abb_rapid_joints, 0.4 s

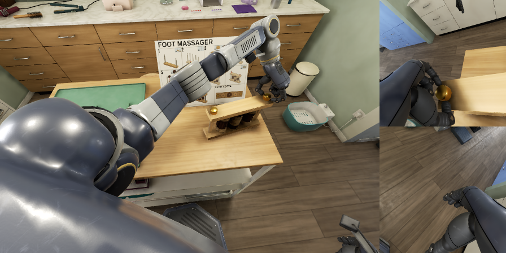R joints 35 -11 0 136 0 -100 0, 277 -329 888, -17 12 -98, 80 -56 -21, 96, tips 15 -12 123, 21 106 124, 4 106 125, -13 107 122, -28 104 102. L joints 0 83 -46 22 84 -95 -82, 619 23 1016, -1 0 -100, 21 98 0, 20, tips 18 -23 107, 17 -71 108, 6 -45 63, -10 -42 56, -22 -42 51. Torso joints 597. Base. Head 33 56. Camera 93 39 1447, 47 31 -83, 55 -83 0
T_ROB_R: MoveAbsJ [35.3,-10.6,0.1,135.7,0.1,-100.0,0.0], vmax, fine, tool0;
T_ROB_R: g_MoveTo 96.0;
T_ROB_R: Set_thumb [14.9,-12.0,123.1];
T_ROB_R: Set_index [21.1,105.6,124.2];
T_ROB_R: Set_middle [4.0,106.3,125.3];
T_ROB_R: Set_ring [-12.5,106.7,121.6];
T_ROB_R: Set_little [-28.1,104.4,102.2];
T_ROB_L: MoveAbsJ [0.1,83.1,-46.5,21.8,83.8,-94.7,-82.3], vmax, fine, tool0;
T_ROB_L: g_MoveTo 20.1;
T_ROB_L: Set_thumb [17.6,-22.6,106.7];
T_ROB_L: Set_index [16.7,-70.8,107.8];
T_ROB_L: Set_middle [6.3,-44.6,63.0];
T_ROB_L: Set_ring [-10.0,-42.4,56.0];
T_ROB_L: Set_little [-21.8,-41.7,51.1];
Set_torso [597.1];
Set_base [0.0,0.0,0.0];
Set_head [33.5,55.5];

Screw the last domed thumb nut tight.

T_ROB_R: MoveAbsJ [35.3,-10.4,0.1,135.9,0.1,-100.4,0.0], vmax, fine, tool0;
T_ROB_L: MoveAbsJ [5.7,78.4,-47.4,35.9,82.4,-89.1,-66.1], vmax, fine, tool0;
T_ROB_L: g_MoveTo 19.6;
T_ROB_L: Set_thumb [17.0,-22.7,106.5];
T_ROB_L: Set_index [16.8,-70.2,107.8];
T_ROB_L: Set_middle [6.3,-43.3,73.0];
T_ROB_L: Set_ring [-9.9,-40.8,63.8];
T_ROB_L: Set_little [-20.9,-39.2,57.7];
Set_torso [595.8];
Set_base [0.1,0.0,0.0];
Set_head [33.4,55.5];
